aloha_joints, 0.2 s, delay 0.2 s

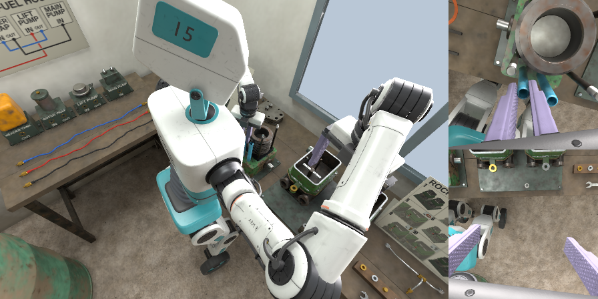R joints 18 129 24 103 -38 115 -152, 247 -365 536, 0 0 -100, 0 -100 0, 128. L joints 115 21 -105 129 -75 71 -43, 282 50 226, 0 0 -100, 57 -82 0, 17. Torso joints 372. Base. Camera -118 -462 1036, 29 51 -81, 87 -49 1
[2.004, 0.368, -1.838, 2.243, -1.310, 1.246, -0.750, 0.13, 0.308, 2.247, 0.415, 1.800, -0.665, 2.011, -2.655, 1.00, 0.372, 0.000, 0.000, 0.000]

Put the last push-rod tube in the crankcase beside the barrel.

[2.002, 0.367, -1.840, 2.243, -1.312, 1.245, -0.750, 0.24, 0.308, 2.247, 0.415, 1.800, -0.665, 2.011, -2.655, 1.00, 0.371, 0.000, 0.000, 0.000]
